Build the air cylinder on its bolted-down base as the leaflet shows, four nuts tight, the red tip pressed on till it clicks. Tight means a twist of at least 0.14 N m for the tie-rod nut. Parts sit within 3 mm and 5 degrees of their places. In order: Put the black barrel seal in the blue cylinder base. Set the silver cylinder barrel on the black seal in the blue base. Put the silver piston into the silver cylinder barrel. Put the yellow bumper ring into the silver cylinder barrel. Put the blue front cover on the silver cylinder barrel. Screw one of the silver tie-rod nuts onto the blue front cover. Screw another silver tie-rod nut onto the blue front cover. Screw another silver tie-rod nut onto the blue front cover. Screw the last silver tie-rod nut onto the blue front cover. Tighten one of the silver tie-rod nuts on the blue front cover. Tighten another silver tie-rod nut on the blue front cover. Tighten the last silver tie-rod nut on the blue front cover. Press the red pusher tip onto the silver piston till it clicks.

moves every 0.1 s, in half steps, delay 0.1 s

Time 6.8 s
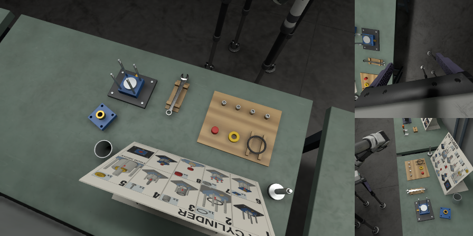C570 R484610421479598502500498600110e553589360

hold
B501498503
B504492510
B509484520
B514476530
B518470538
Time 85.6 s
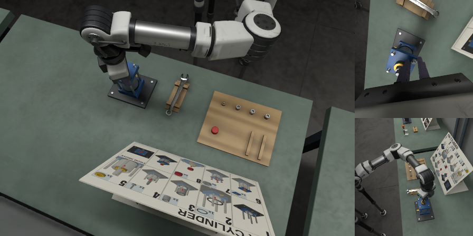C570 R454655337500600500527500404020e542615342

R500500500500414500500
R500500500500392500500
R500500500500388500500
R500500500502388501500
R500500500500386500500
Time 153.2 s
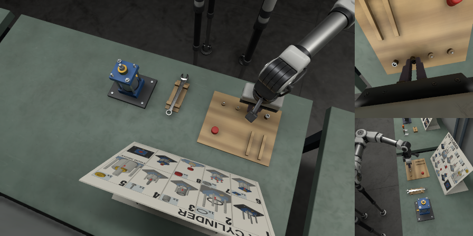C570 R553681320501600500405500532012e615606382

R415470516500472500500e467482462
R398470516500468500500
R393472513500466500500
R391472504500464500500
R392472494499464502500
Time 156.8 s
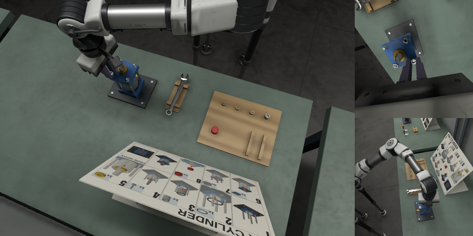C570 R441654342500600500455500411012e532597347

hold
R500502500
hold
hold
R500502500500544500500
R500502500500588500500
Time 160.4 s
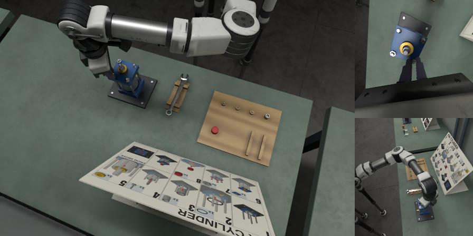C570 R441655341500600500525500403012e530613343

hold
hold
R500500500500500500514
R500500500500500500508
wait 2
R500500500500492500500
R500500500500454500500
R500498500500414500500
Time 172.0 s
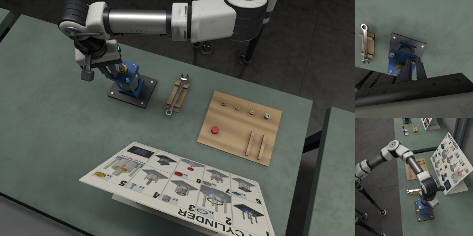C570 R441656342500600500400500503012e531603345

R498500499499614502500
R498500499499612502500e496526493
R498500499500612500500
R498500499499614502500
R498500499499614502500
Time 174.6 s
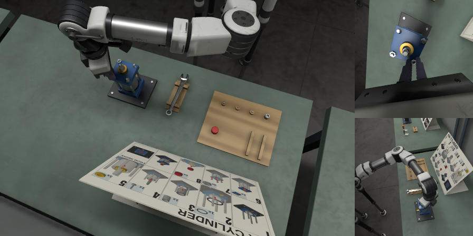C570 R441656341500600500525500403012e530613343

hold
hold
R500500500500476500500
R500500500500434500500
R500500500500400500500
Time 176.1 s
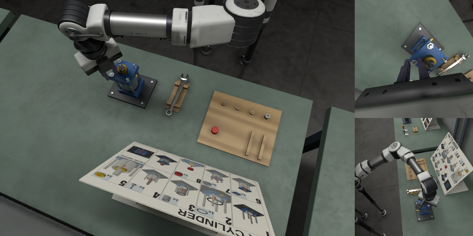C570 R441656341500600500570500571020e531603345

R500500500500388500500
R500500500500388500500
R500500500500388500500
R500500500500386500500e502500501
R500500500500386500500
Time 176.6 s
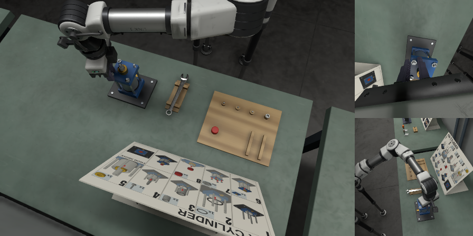C570 R441656341500600500478500597020e531598346

R500500500500388500500e501494502
R500498500500388500500e501504498
R500500500500388500500
R501502498500386500500e501494502
R500500500500386500500e501506498
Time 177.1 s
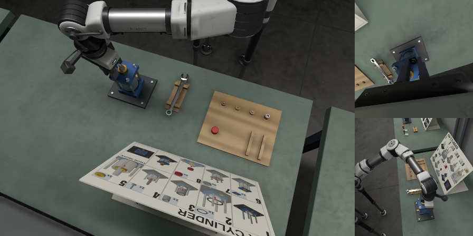C570 R441656341500600500406500533020e531598347

R499500502500388500500
R500500500500388500500e499494502
R500498500500388500500e501504498
R500500500500410500500
R500502500500454500500
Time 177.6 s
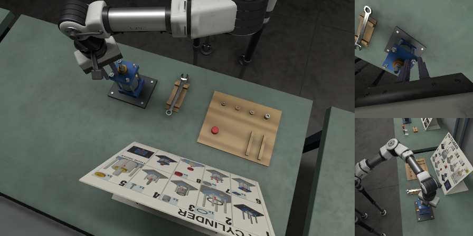C570 R441655342500600500416500446020e532598346

R500500500500488500480
hold
R500500500500500500500
R500500500
hold
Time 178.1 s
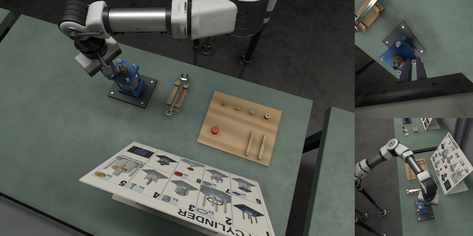C570 R441656342500600500428500430012e532598346

hold
R500500500500524500500
R500500500500566500500
R500500500500600500500e498528491
R498500499500612500500
R499500498500612500500
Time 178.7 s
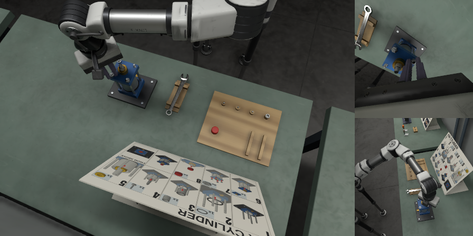C570 R441656342500600500404500473012e531603345

R499500498500612500500
R499500498499612502500
R498500499499614502500
R498500499499614502500
R498500499499612502500
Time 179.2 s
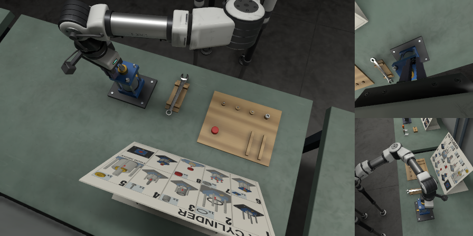C570 R441656342500600500426500567012e531608344

R496500499499612502500
R496500499499614502500
R496500499499614502500
R496500499499612502500
R496500499499612502500
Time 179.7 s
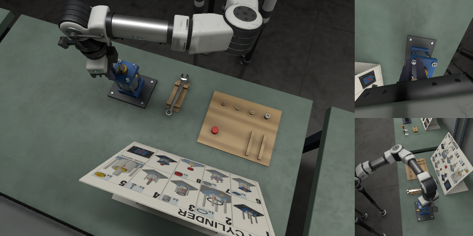C570 R441656341500600500517500599012e531611343

R496500501499614502500
R498500501499614502500
R498500501500612500500e502498501
R498500501500612500500e499490502
R498500501500614500500
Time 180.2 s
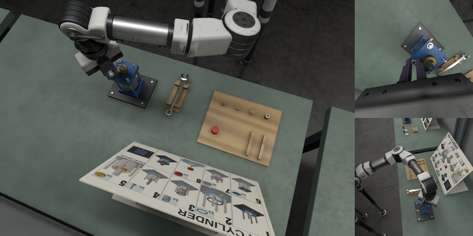C570 R441656341500600500592500539012e531612343

R498500501500614500500
R498500501500612500500
R498500501499612502500
R499500502499614502500e504490501
R499500502500614500500e503482503
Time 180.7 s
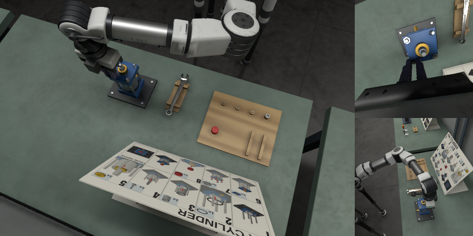C570 R441656341500600500582501443012e530614343

R499500502500612500500
R499500502500588500500
R500500500500546500500
R500500500500514500500
hold
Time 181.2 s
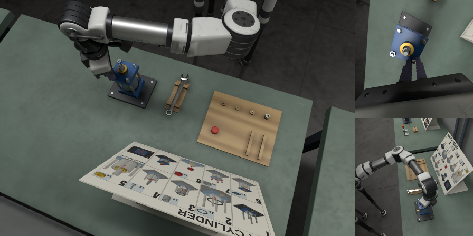C570 R441656341500600501525501403012e530613343

hold
R500500500500500500515
R500500500500500500508
hold
hold
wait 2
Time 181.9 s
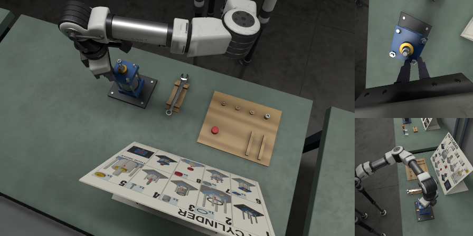C570 R441656341500600501525501403020e530613343

R500500500500476500500
R500500500500432500500
R500500500500400500500
R500500500500390500500
R500500500500388500500
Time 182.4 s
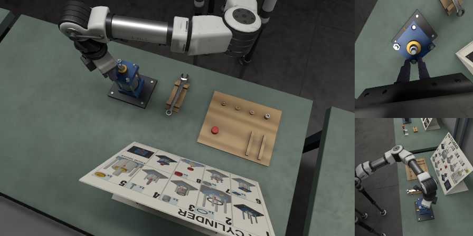C570 R441656341500600500575500434020e531611343

R500500500500386500500
R500500500502386501500
R500498500502388501500
R500500500500388500500
R500500500500388500500
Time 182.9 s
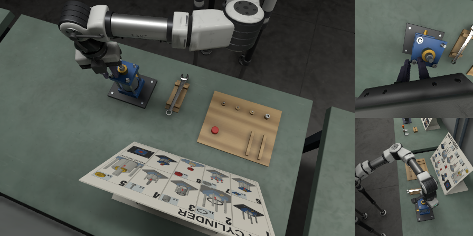C570 R441656341499600500598500518020e531607344

R500500500500386500500
R500500500500386500500
R500500500500388500500
R500500500500388500500
R502500501502386501500
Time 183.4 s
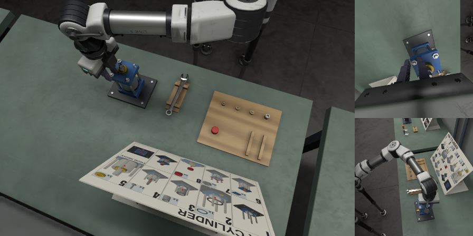C570 R441656341500600500527500596020e531601346

R500500500500386500500
R500500500500388500500e502498501
R500500500500388500500e501506498
R500502500500388500500
R500498500500388500500e500500500
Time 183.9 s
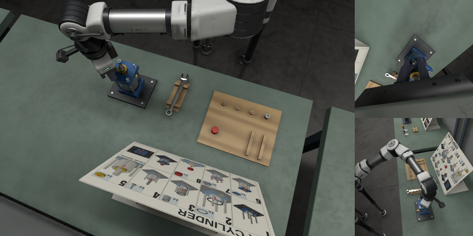C570 R441656341500600500433500574020e532598346

R500498500500388500500e501504498
R501502498500386500500
R500500500500386500500e499494502
R499498502500388500500e501506498
R500500500500388500500
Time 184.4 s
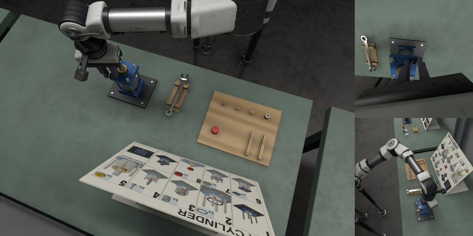C570 R441656342500600500400500493020e532598347

R501502498500386500500e500498500
R500500500500410500500e499512496
R500500500500454500500
R500500500500488500480
hold
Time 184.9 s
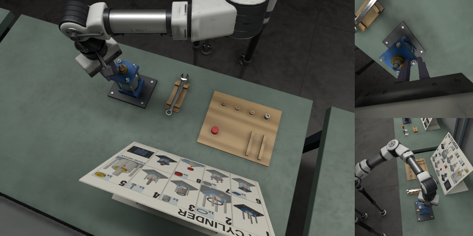C570 R441656341500600500429500430020e532600346

hold
hold
hold
hold
hold
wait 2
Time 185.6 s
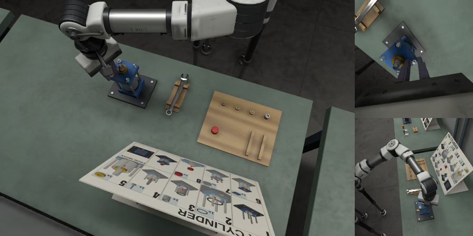C570 R441656342500600500428500430016e532599346

hold
R500500500500524500500
R500500500500568500500
R500500500500602500500
R498500499500616500500
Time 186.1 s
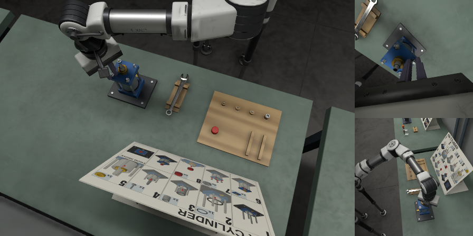C570 R441656342500600500415500447012e532601346

R498500499500616500500
R498500499500616500500
R498500499499616502500
R498500499499618502500
R498500499499618502500
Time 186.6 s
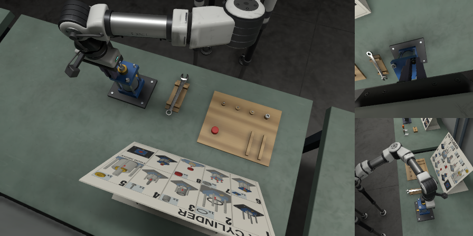C570 R441656342500600500416500554012e531607344

R498500499500616500500
R498500499500616500500
R496500499499616502500
R496500499499618502500e497526495
R496500499499618502500
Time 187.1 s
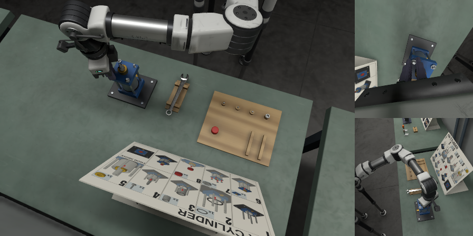C570 R441656341500600500504500600012e531612343

R498500499499616502500
R498500501499616502500
R498500501500618500500e500502500
R498500501500618500500e501486502
R498500501500604500500
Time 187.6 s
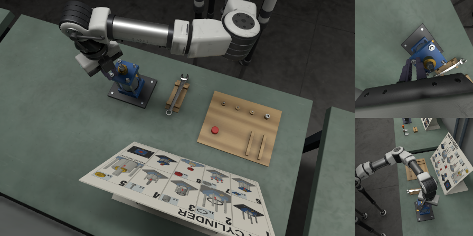C570 R441656341500600500589500546012e531613343

R498500501500580500500
R498500501500564500500
R498500501500558500500
R498500501500556500500
R498500501499556502500
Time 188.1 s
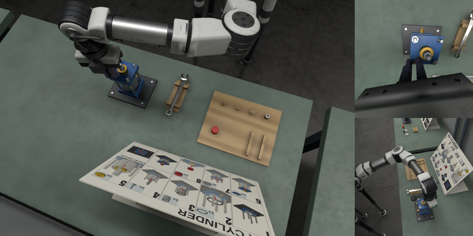C570 R441656341500600500598500482012e530614343

R498500501499544502500
R498500501500524500500
hold
hold
R499500502499502502514
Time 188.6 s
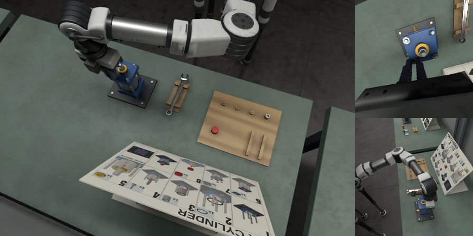C570 R441656341500600500591500459012e530614342

R499500502501502502508
hold
hold
hold
hold
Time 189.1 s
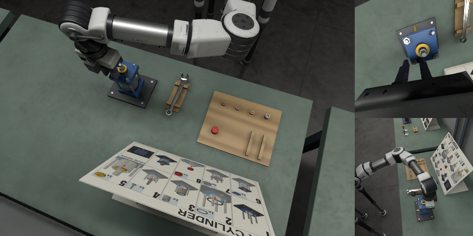C570 R441656342499600501591501458020e530615342

hold
hold
R500490500e501484502
R500478500500496500500e497470505
R503458497498488499500
R510448494500476500504
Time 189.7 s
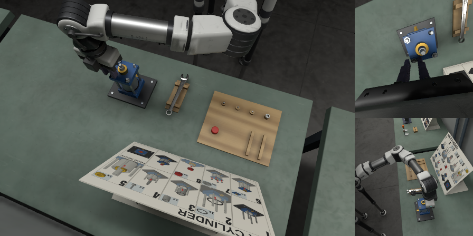C570 R441652341499600500592501461020e530610343

R528450487500460500500
R549464480500446500503
R573490468500434500500
R589512462500428500505
R599526456501426498500
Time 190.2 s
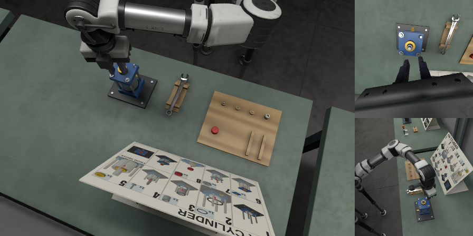C570 R455646335499600500600501510024e544605344

R601530457501428498500
R599530454500428500503
R601528455500428500505
R601528455500426500500
R601530457500426500500
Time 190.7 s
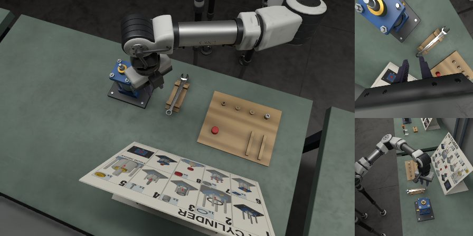C570 R479652325499600500577501563028e564607346

R603530463500428500500
R603528470500428500500
R607528479502426499500
R607528487502426499500
R609528494500428500500
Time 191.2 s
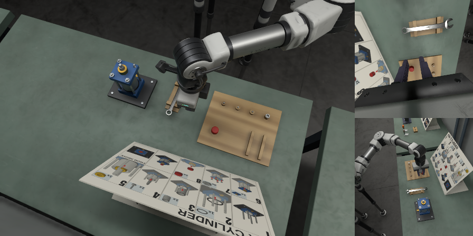C570 R509661317500600500515500599028e590608357

R611528497500428500500
R611528497500426500500
R611528497500426500500
R610528498500428500500
R610528498501428498500
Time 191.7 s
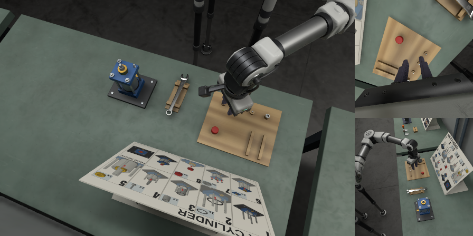C570 R535667316499600500458500591028e605609369

R609530496501428498500
R607532496500428500500e545514558
R594534496500434500500e537516549
R578534494500444500500e526516536
R553528494500460500500
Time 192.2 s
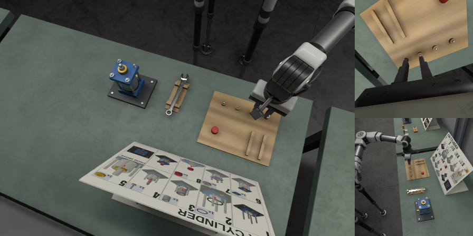C570 R563676315499600500411500545028e619613386

R532520496500476500500
R513510497501488498500
R502504499
hold
hold
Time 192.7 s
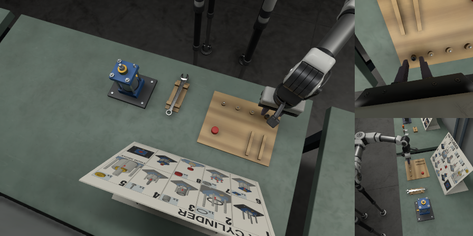C570 R567679314500600500406500534028e620614387

R500504500
R500510500
R500516500
R502518501
R502516501
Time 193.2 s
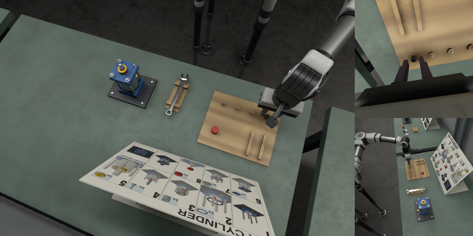C570 R567681314500600500406500534028e620615387

R500512500
hold
R500502500
R500500500498502501472
hold
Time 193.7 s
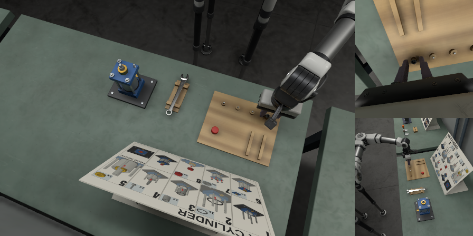C570 R567683314500600500406500534028e620616387

R500500500500500500500
hold
hold
hold
hold
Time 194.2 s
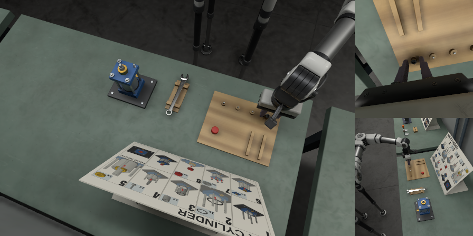C570 R567684314500600500406500535023e620616388

hold
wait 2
R499494502
R495488503500498500500
R482482506500494500500
R466476512500488500500
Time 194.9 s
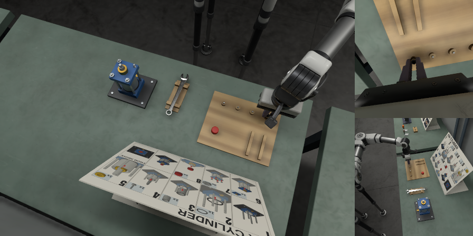C570 R567682315500600500406500534012e620615388

R441470519500478500500
R420468526500472500500
R407468529500468500500
R400470531502464501500
R398470533502462501500
